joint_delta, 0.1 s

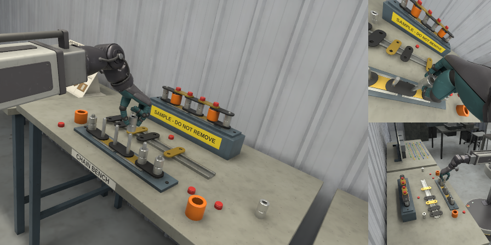R joints -14 98 45 -16 -64 26, 667 120 991, 0 0 -100, 98 -17 0, 20, tips 15 28 122, 24 63 123, 6 63 123, -8 29 64, -17 31 57. Torso joints 617. Base. Camera 170 -496 1311, 73 59 -35, 68 -71 21

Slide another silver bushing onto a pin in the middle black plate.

R500498499500502500485t501520493i499491498m500487495r500501499l501500501 B500500500
